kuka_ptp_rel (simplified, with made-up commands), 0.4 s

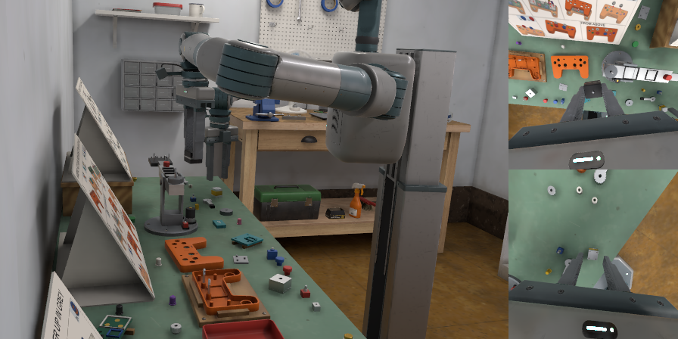R joints 80 54 -92 131 79 -86 133, 450 -246 73, 0 0 -100, -82 -57 0, 49. L joints 98 41 -87 118 100 -95 -76, 519 177 234, -1 1 -100, 45 -89 -1, 39. Torso joints 675. Base. Camera 478 1505 503, -8 -97 -22, -100 7 6

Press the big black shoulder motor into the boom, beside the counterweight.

R: PTP_REL {A1 0.10, A2 -0.02, A3 0.03, A4 0.07, A5 0.09, A6 -0.07, A7 0.08}
L: PTP_REL {A1 -2.46, A2 -11.17, A3 -0.95, A4 -11.18, A5 -3.24, A6 1.22, A7 -9.40}
L: GRIP(0.0)
